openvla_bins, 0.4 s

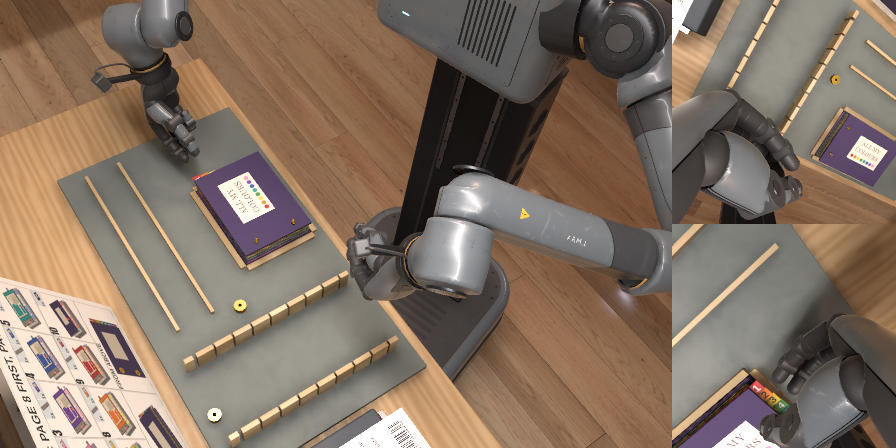R -248 -125 1281, 59 79 16, -37 8 93, 30, tips 17 23 124, 26 70 125, 6 70 125, -13 40 66. L 32 20 995, -32 -55 77, 11 -83 -54, 5, tips 17 -36 124, 24 -58 124, 6 -58 124, -14 -58 121. Camera 1091, 6 -56 -83

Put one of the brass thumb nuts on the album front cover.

134 145 110 154 154 165 83 128 128 128 128 128 128 128 128 128 128 128 128 128 128 128 128 128 128 14 128 128 128 128 128 128 128 128 128 128 128 128
